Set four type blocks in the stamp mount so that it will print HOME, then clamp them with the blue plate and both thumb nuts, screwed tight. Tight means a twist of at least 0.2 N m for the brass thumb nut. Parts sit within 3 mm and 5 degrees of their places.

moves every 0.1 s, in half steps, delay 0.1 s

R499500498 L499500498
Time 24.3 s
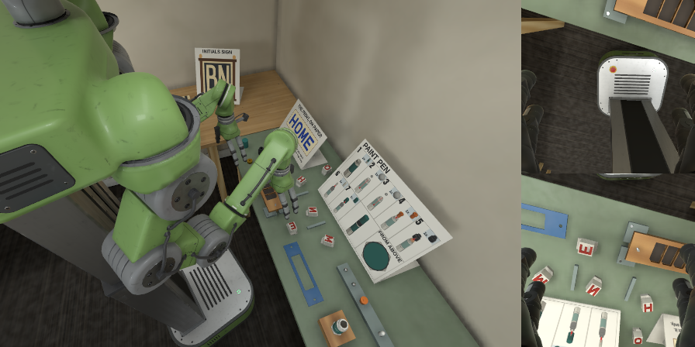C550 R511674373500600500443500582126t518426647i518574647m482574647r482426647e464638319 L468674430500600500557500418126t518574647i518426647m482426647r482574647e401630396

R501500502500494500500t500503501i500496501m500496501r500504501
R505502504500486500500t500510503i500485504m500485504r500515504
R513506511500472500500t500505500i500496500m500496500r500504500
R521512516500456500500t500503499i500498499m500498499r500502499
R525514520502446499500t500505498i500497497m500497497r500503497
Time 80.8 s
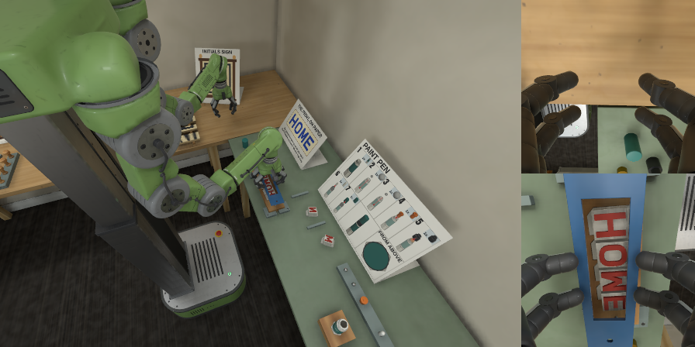C550 R505711416500600499405500469046t518468633i518531632m482531632r482469632e456647357 L450697521500600500594500533054t518535647i518465647m482465646r482536647e418643451

hold
hold
R494500497502502496500
R491502496t500511496i500487495m500486494r500514494
R494508497t500509497i500491497m500491497r500509496
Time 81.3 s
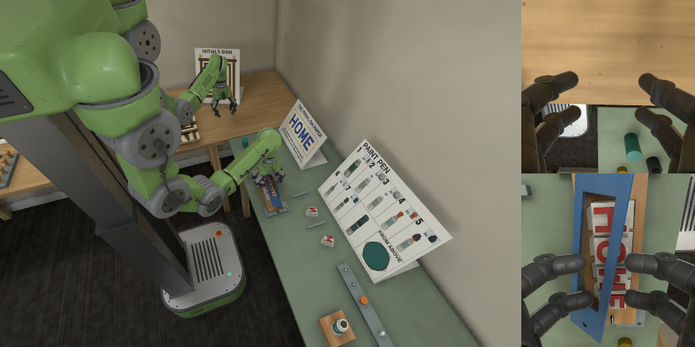C550 R504711417501600501406501467028t518476630i518519628m482520628r482480628e455647357 L450697521500600500594500533054t518535647i518465647m482465646r482536647e418643451

R498510497502500499500t500500501i500500503m500500503r500500503
R499512498t500499503i500500505m500500505r500500505
R499514498t500501503i500500504m500500504
R499516498t500505502i500497502m500497502r500503502
R499516498t500506500i500495500m500496500r500505500
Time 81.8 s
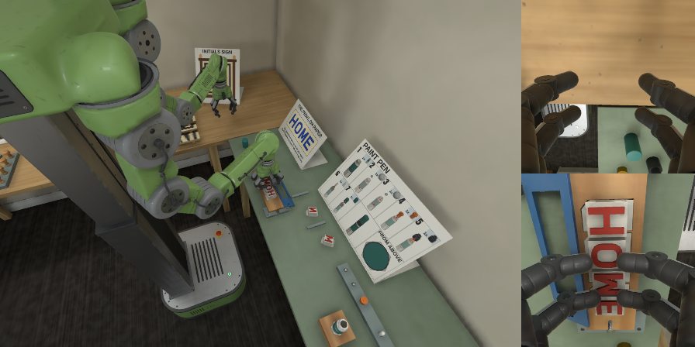C550 R504715417501600501405502468018t518481630i518514630m482515630r482485630e455648356 L450697521500600500594500533054t518535647i518465647m482465646r482536647e418643451

R498518497t500506500m500495500r500505500
R497524495i500496501r500505500
R496530493t500503501i500497502m500496501r500504501
R495534491t500502502i500497502m500497502r500504501
Rt500502502
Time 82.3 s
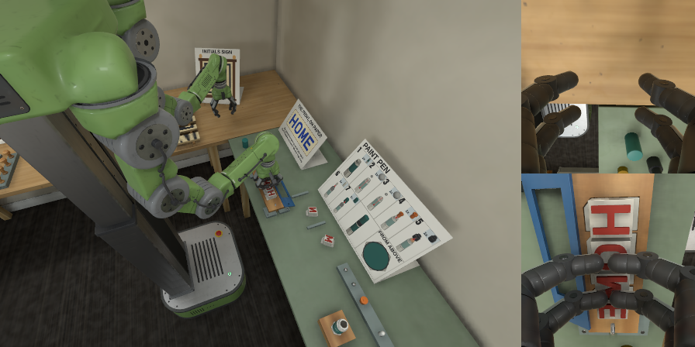C550 R504716417503600502405503468001t518490629i518507628m482508628r482492629e455648356 L450697521500600500595500533054t518535647i518465647m482465646r482536647e418643451

R492534491i500498503m500498503r500503502
Rt500502502i500499502
Rr500502502
R491532489t500502502m500498502
R491524489t500502502
R492512491
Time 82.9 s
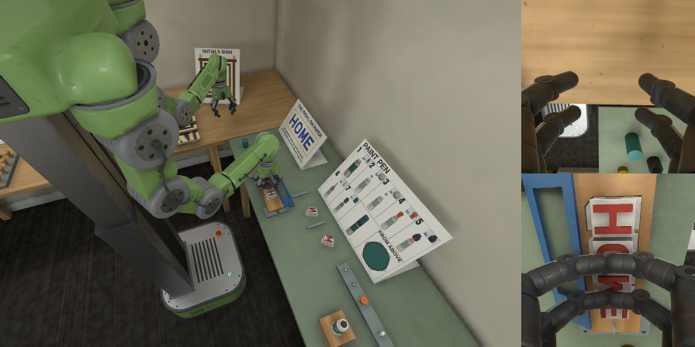C550 R505716418503600503405504468000t518493629i518505629m482506629r482494629e455648356 L450697521500600500594500533054t518535647i518465647m482465646r482536647e418643451

R492492491t500503502r500499501
R493474492498504504500t500496501i500505501m500505501r500495501
R502462496498514504500i500505500m500505500
R509464500498528501500t500498500i500502500m500503500r500499500
R515478503500546500500t500495500i500506500m500506500r500495500
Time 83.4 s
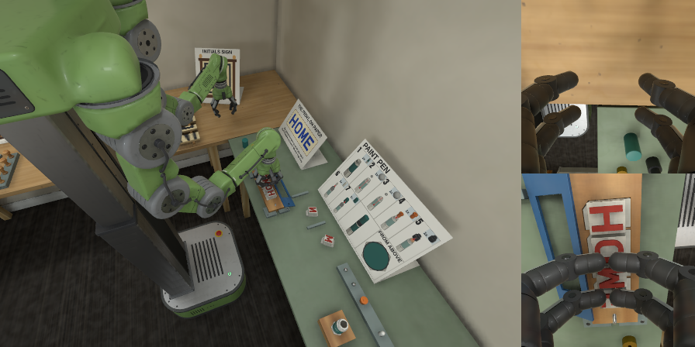C550 R505710417500600501403500475004t518490631i518509631m482509631r482490631e455648356 L451697521500600500594500533054t518535647i518465647m482465646r482536647e418643451

R521490504500560500500t500498500i500503500m500503500r500498500
R526498506500566500500t500492500i500508500m500508500r500493500
R526498506501568502500t500499500i500502500m500502500r500499500
R524498505501568502500t500494500i500506500m500506500r500494500
R524496505500568500500t500499500i500501500m500501500r500498500
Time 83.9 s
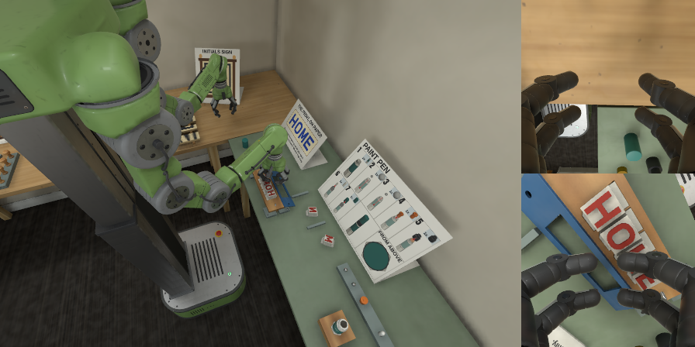C550 R511708419500600501405500532015t518485631i518515631m482516631r482485631e459647360 L451697521500600500594500533054t518535647i518465647m482465646r482536647e418643451

R524496505500568500500t500493500i500507500m500507500r500493500
R524498505500568500500t500499500i500501500m500501500r500499500
R525502504500564500500t500494500i500506500m500506500r500494500
R525508504502560499500t500499500i500501500m500501500r500499500
R525520507502550499500t500494501i500507500m500507500r500493500
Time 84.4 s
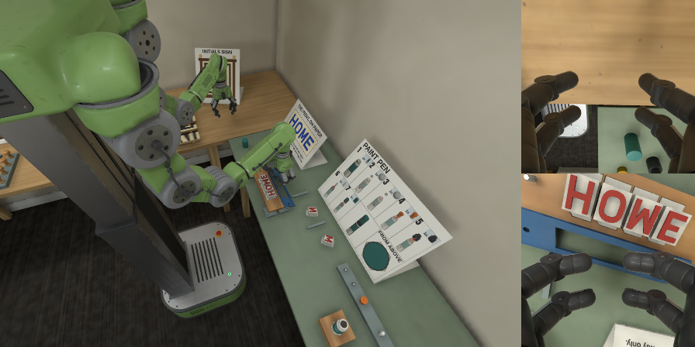C550 R518708421500600500442500582026t518479631i518521631m482521631r482479631e464645364 L450697521500600500594500533054t518535647i518465647m482465646r482536647e418643451

R524530505500538500500t500499500i500501500m500501500r500499500
R518526504500526500500t500494500i500506499m500506500r500494499
R510520501502516499500t500491501i500510502m500510502r500490502
R504510500502508499500t500488507i500515510m500515510r500485510
R501502497t500483515i500518515m500518515r500482515
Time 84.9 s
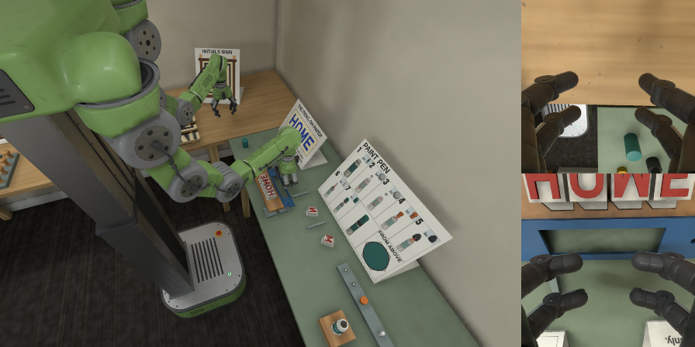C550 R523715422500600500467500594043t518470632i518529632m482530632r482471632e469645367 L451697521500600500594500533054t518535647i518465647m482465646r482536647e418643451

Rt500486513
Ri500507507m500507507r500493507
Ri500502502
hold
hold
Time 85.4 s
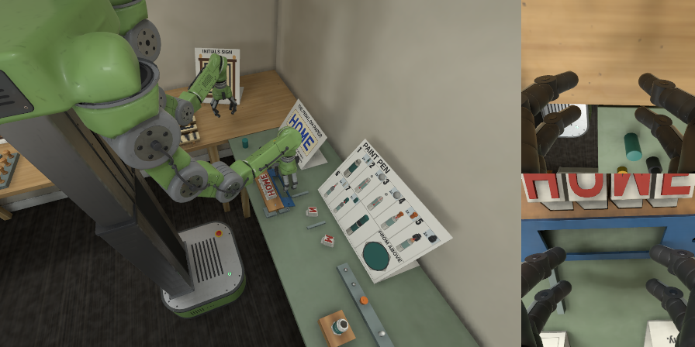C550 R523715422500600500468500595076t518454647i518546647m482546647r482454647e469645367 L450697521500600500594500533054t518535647i518465647m482465646r482536647e418643451

hold
R499506498
R499514498
R501522497
R500526496499500498500 L499498498
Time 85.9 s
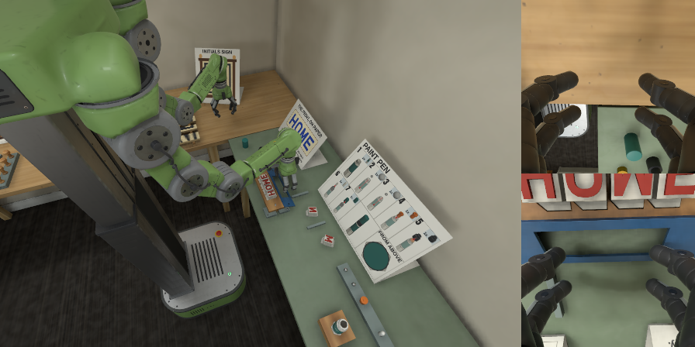C550 R523717422500600500468500595076t518454646i518546646m482546647r482454647e469645368 L450697521500600500594500533054t518535647i518465647m482465646r482536647e418643451

R498522497
R497516499
R498508504
R495502512
R491500521
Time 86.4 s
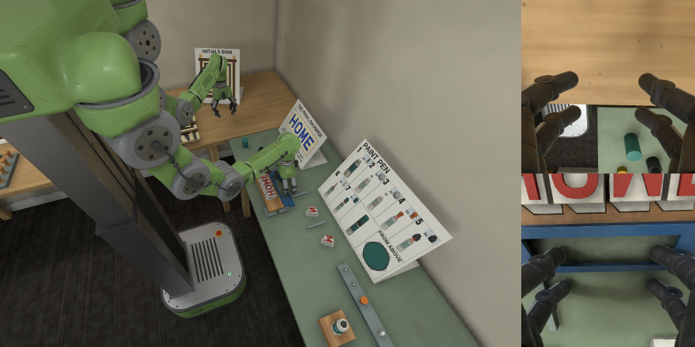C550 R523722423500600500468500595076t518454646i518545646m482546647r482454647e469645368 L450697521500600500594500533054t518535647i518465647m482465646r482536647e418643451

R488500527
R486500528i500501500
R487498530m500501500
R487498530
R489500529
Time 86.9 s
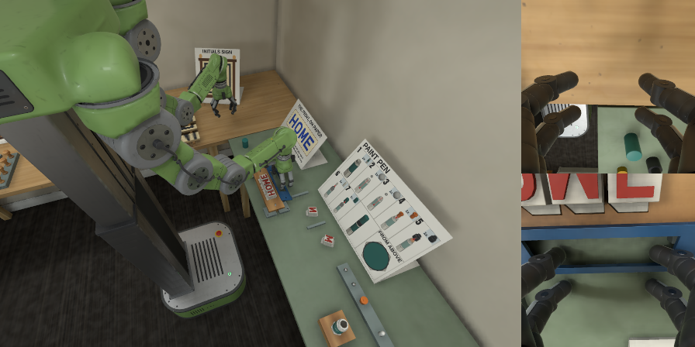C550 R520722431500600500468500595075t518454646i518545646m482545647r482454647e471643373 L450697521500600500594500533054t518535647i518465647m482465646r482536647e418643451

R494500526
R501498522
R514498517
R525498511
R532498507
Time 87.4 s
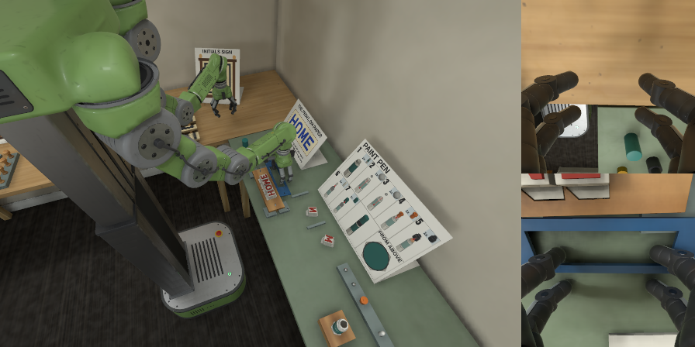C550 R521722438500600500467500595076t518454646i518546646m482546647r482454647e473639379 L450697521500600500594500533054t518535647i518465647m482465646r482536647e418643451

R532498507
R532498507
R529498507
R524498505
R518498504
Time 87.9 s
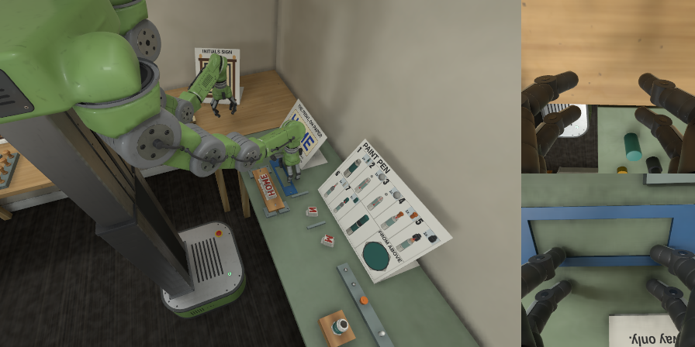C550 R530722440500600500467500595076t518454646i518546646m482546647r482454647e481632386 L450697521500600500594500533054t518535647i518465647m482465646r482536647e418643451

R509490500
R500482496500496500500t500501500i500499500m500499500
R493474492500488500500r500501500
R492470491500476500500t500503499i500497499m500497499r500502499
R490478490500450500500t500504500i500495500m500495500r500505500
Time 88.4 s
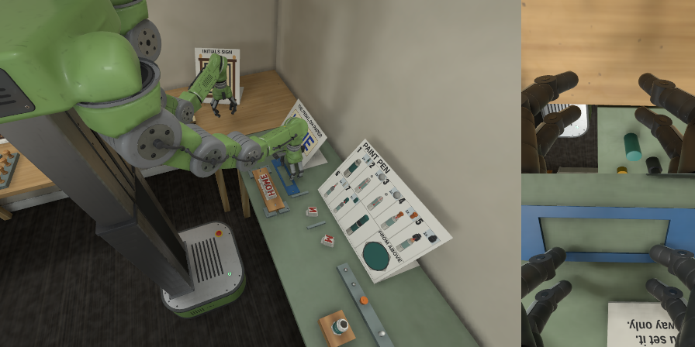C550 R531718440500600500462500592075t518455646i518546646m482546647r482454647e482631385 L451697521500600500594500533054t518535647i518465647m482465646r482536647e418643451

R486488492500426500500t500513499i500482498m500483498r500517498
R486496492500412500500t500504495i500496494m500496494r500504495
R486498492500406500500t500504499i500494499m500494499r500506499
R486498492498406501500t500509498i500487497m500487497r500513497
R486500492500406500500t500500496i500501495m500501495r500498495
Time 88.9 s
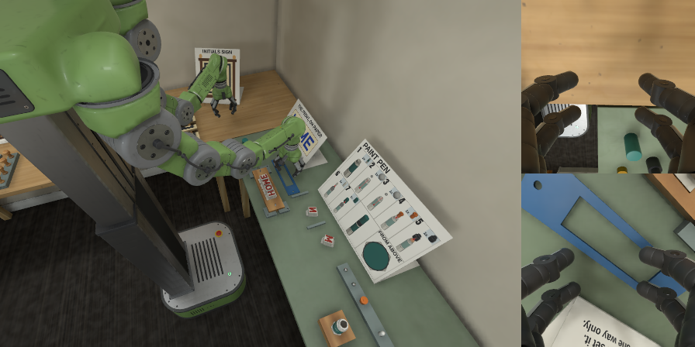C550 R528716438500600500409500542057t518463643i518535643m482536643r482464644e478635382 L450697521500600500594500533054t518535647i518465647m482465646r482536647e418643451

R486506492500410500500t500499493i500503493m500503493r500496493
R486514492499418498500i500508494m500508494r500492494
R493516495500438500500t500499496i500503495m500503495r500498494
R495516496500460500500t500501497
R498508497500482500500
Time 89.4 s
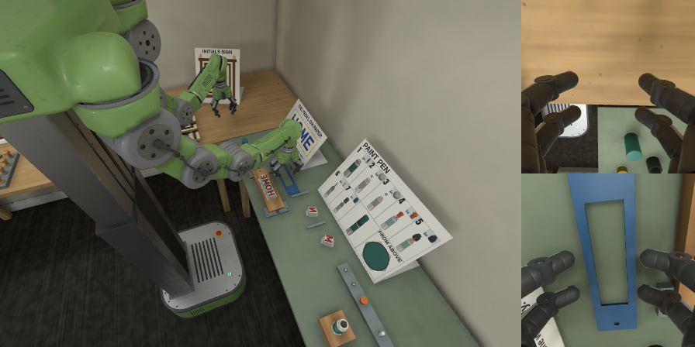C550 R525719437500600500404500472054t518464637i518535635m482535635r482465635e476636380 L450697521500600500594500533054t518535647i518465647m482465646r482536647e418643451

Rt500503501i500493498m500493498r500507498
R499496498500500500500t500507501i500488497m500488497r500512497
Rt500500499i500501500m500501500r500499500
R499500498
R498504497
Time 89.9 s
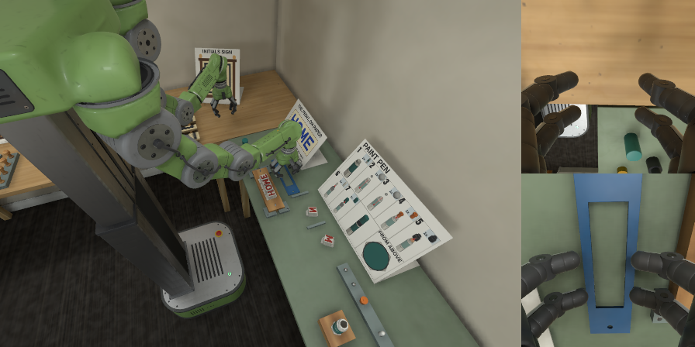C550 R525720437500600500406500467044t518468635i518529633m482529633r482471633e476636380 L450697521500600500594500533054t518535647i518465647m482465646r482536647e418643451

R498510497
R497520499
R497526499502500499500
R496522498
R498514497
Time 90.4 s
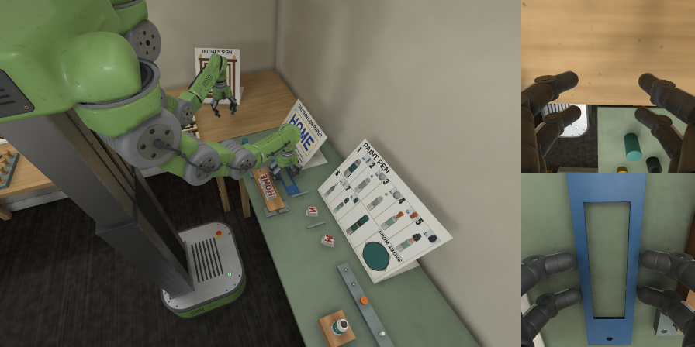C550 R525725437500600500406500467053t518466634i518534634m482534634r482466634e477636382 L450697521500600500594500533054t518535647i518465647m482465646r482536647e418643451

hold
R498504497
hold
Rt500502498i500497497m500497497r500503497
Rt500505497i500495497m500494497r500505497
Ri500499499
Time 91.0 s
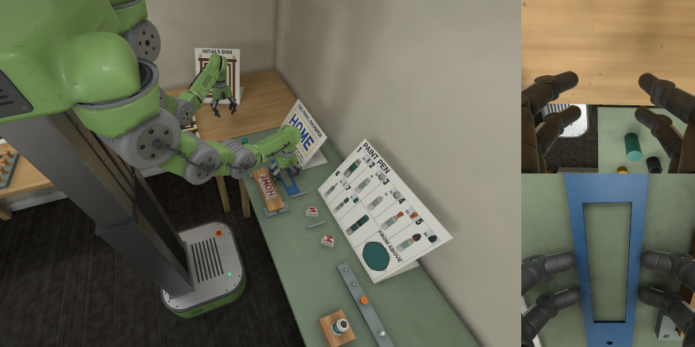C550 R525726437500600500406500467052t518466633i518534633m482534633r482466633e478635382 L450697521500600500594500533054t518535647i518465647m482465646r482536647e418643451

Rt500501501i500497500m500498500r500502500
Rt500502501i500493499m500494500r500505500
R498500497
R498496497i500494499
R498486497m500495499r500505499
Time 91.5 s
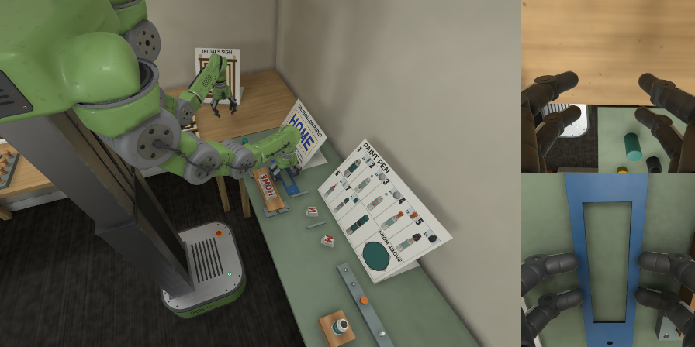C550 R525726437501600500406501467048t518468633i518532632m482532632r482468632e477635382 L450697521500600500594500533054t518535647i518465647m482465646r482536647e418643451

R498472497t500504499m500495498r500506498
R494458494i500494498m500494498r500507497
R490450490t500505498i500493498m500493498r500508497
R478448482t500506498i500492497m500492497r500509497
R468454472i500491497m500491497r500510497
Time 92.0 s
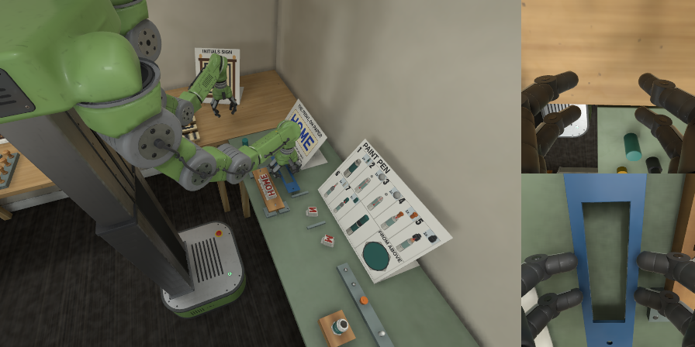C550 R524718436501600500406501467048t518468633i518531632m482531632r482468632e474638378 L451697521500600500594500533054t518535647i518465647m482465646r482536647e418643451

R459468461t500507498i500490497m500490497r500511497
R453480453t500508497i500489496m500489496r500512496
R450492448i500488496m500488496r500513496
R449498446
R453504449t500510496i500486495m500486495r500515494
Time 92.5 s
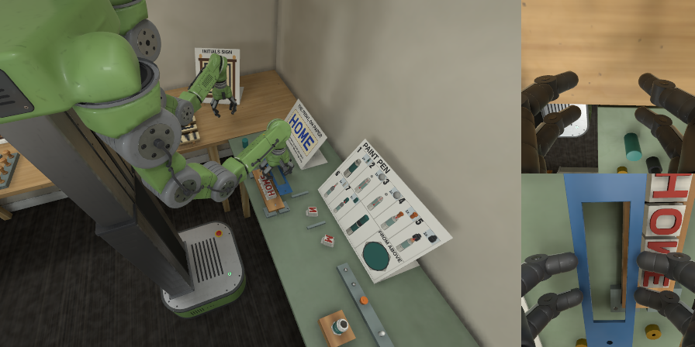C550 R513710426501600501406501467048t518468633i518531632m482531632r482468632e463644366 L450697521500600500594500533054t518535647i518465647m482465646r482536647e418643451

R460506458
R473508472
R486508483
R492504491
hold
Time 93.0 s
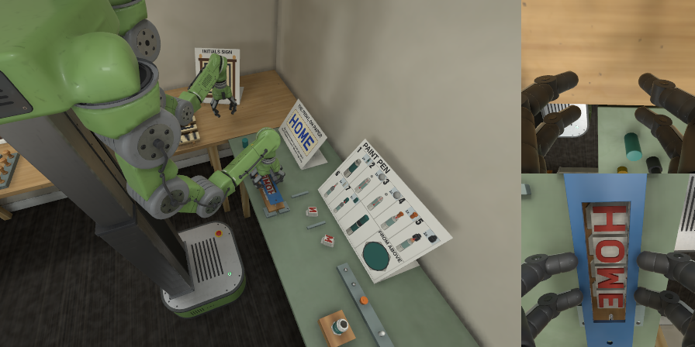C550 R504711416501600500406501467048t518468633i518531632m482531632r482468632e455647356 L450697521500600500594500533054t518535647i518465647m482465646r482536647e418643451

R499498498
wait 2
R499500498
R499504498
R500506500
R500506500
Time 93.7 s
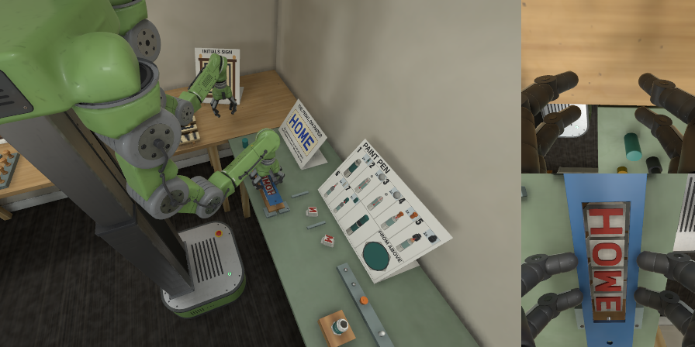C550 R504712416500600500406500467048t518468633i518531632m482531632r482468632e455648356 L450697521500600500594500533054t518535647i518465647m482465646r482536647e418643451

R499506498
R498504497
hold
R499500498
hold
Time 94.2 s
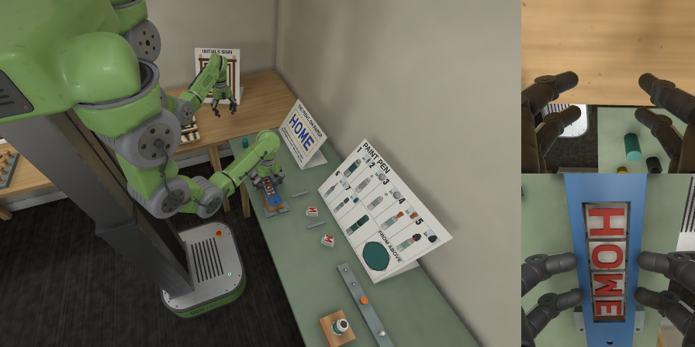C550 R504714416500600500406500467048t518468633i518531632m482531632r482468632e455648356 L450697521500600500594500533054t518535647i518465647m482465646r482536647e418643451

hold
R499502498
R499504498
R498508497
R499512498
R499514498
